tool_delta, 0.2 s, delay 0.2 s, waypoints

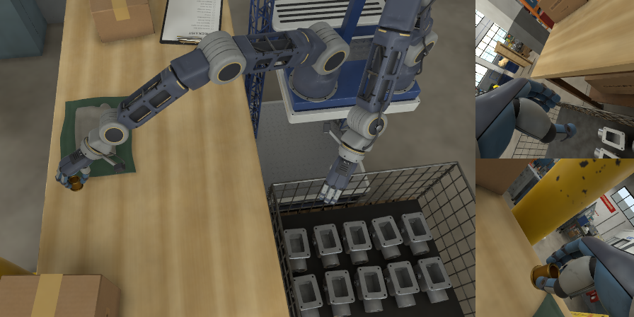R -424 964 460, -26 96 -14, -84 -29 -46, 23, tips 14 21 104, 17 55 105, 3 57 106, -11 51 102. L 270 939 435, -4 100 -8, 45 9 89, 41, tips 13 -12 104, 17 -66 105, 3 -66 105, -10 -66 102. Camera 1049, 2 87 49, 100 -3 0

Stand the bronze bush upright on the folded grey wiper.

R424458481500500500485t500511498i500495499m500494499r500500500 L500500500500500500501t500501500i500499500m500500500r499500501
